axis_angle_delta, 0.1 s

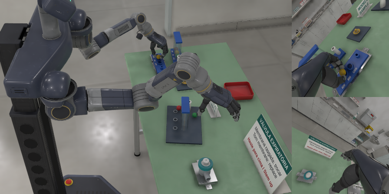R 620 -253 1226, 0 0 -100, 100 0 0, 96, tips 15 -12 123, 21 106 124, 4 106 125, -13 107 122, -28 104 102. L 428 566 870, 0 0 -100, -99 17 0, 17, tips 15 -30 124, 24 -63 125, 6 -61 125, -10 -43 56, -22 -42 51. Base. Camera 409 -1283 2204, -2 75 -66, 100 2 0

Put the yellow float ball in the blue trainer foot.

right position: 0.0 0.0 0.0
left position: 0.0 0.0 -0.6; rotation: -0.68 0.73 0.00 0.1; gripper: 2.0; thumb: 0.0 0.2 0.0; index: 0.0 -0.2 0.0; middle: 0.0 -0.2 0.0; ring: 0.0 0.0 0.0; little: 0.1 0.1 0.1
base: 0.0 0.0 0.0
